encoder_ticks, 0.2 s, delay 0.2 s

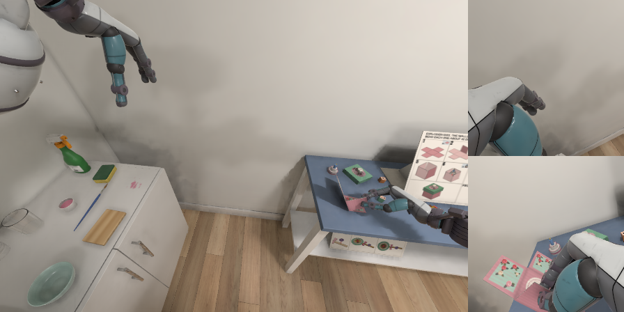R joints 10 80 -19 96 163 -26 -33, 594 -470 77, 12 82 -55, 99 -15 -1, 0, tips 21 48 152, 28 64 154, 6 66 153. L joints 86 54 -26 125 67 -113 47, 601 291 496, 0 0 -100, -100 0 0, 119, tips 21 14 152, 30 -130 154, 6 -130 154. Torso joints 496. Base. Camera 188 7 667, 72 6 -69, 9 -100 0
2159,2957,1831,3137,3900,1750,1677,0,21,48,152,28,64,154,6,66,153,3023,2663,1754,3467,2806,767,2579,119,21,14,152,30,-130,154,6,-130,154,496,0,0,2048

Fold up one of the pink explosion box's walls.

2134,2875,1902,3075,3895,1650,1688,0,25,66,145,29,48,147,7,62,151,3023,2663,1755,3466,2807,767,2578,119,21,14,152,30,-130,154,6,-130,154,495,0,0,2048
